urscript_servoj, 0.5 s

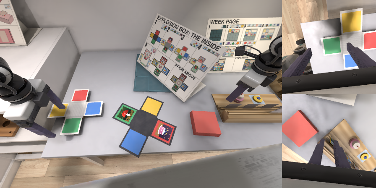R joints 84 87 -91 113 -98 83 -3, 374 -453 130, 4 -6 -100, 49 -87 8, 28. L joints 102 61 -115 117 -91 74 -42, 398 278 116, 0 -1 -100, 99 -11 0, 108. Torso joints 405. Base. Head -10 54. Camera 142 -13 564, 58 -10 -81, -17 -98 0
servoj([1.4647, 1.5166, -1.5959, 1.9677, -1.7043, 1.4431, -0.0549]) # right
rq_move(199) # right
servoj([1.7847, 1.0628, -2.0129, 2.0368, -1.5888, 1.2927, -0.7303]) # left
rq_move(39) # left
set_torso([0.405])
set_base([0.000, 0.000, 0.0000])
set_head([-0.1734, 0.9407])

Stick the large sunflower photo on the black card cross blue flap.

servoj([1.5856, 1.7813, -1.6029, 1.7589, -1.6368, 1.4421, -1.0866]) # right
servoj([1.7836, 1.0628, -2.0122, 2.0373, -1.5904, 1.2933, -0.7293]) # left
set_base([0.000, 0.000, 0.0001])
set_head([-0.1734, 0.9395])
